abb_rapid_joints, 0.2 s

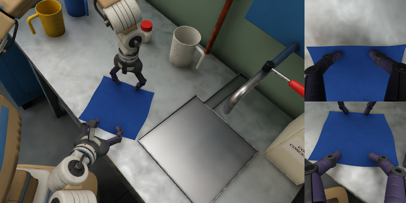R joints 50 -7 -67 95 -45 -42 152, 320 221 826, 20 81 -54, 97 -25 0, 51, tips 0 -34 146, 0 34 147. L joints -41 136 26 113 -53 18 -48, 363 395 816, 0 1 -100, 97 -25 0, 51, tips 0 35 146, 0 -33 146. Torso joints 378. Camera 402 -98 1490, 7 54 -84, 99 5 12
T_ROB_R: MoveAbsJ [50.0,-6.8,-66.8,94.9,-44.5,-41.6,152.3], vmax, fine, tool0;
T_ROB_R: g_MoveTo 51.4;
T_ROB_R: Set_thumb [0.0,-34.5,145.9];
T_ROB_R: Set_index [0.0,33.6,146.6];
T_ROB_L: MoveAbsJ [-40.8,135.5,25.8,113.0,-52.9,17.6,-47.9], vmax, fine, tool0;
T_ROB_L: g_MoveTo 51.5;
T_ROB_L: Set_thumb [0.0,35.3,145.8];
T_ROB_L: Set_index [0.0,-32.8,146.4];
Set_torso [377.9];

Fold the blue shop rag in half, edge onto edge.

T_ROB_R: MoveAbsJ [50.1,-6.9,-66.8,94.7,-44.4,-41.5,152.2], vmax, fine, tool0;
T_ROB_R: g_MoveTo 51.6;
T_ROB_R: Set_index [0.0,33.9,146.6];
T_ROB_L: MoveAbsJ [-41.2,135.3,25.7,113.2,-52.4,17.0,-47.9], vmax, fine, tool0;
T_ROB_L: g_MoveTo 55.4;
T_ROB_L: Set_thumb [0.0,37.3,146.1];
T_ROB_L: Set_index [0.0,-34.8,148.4];
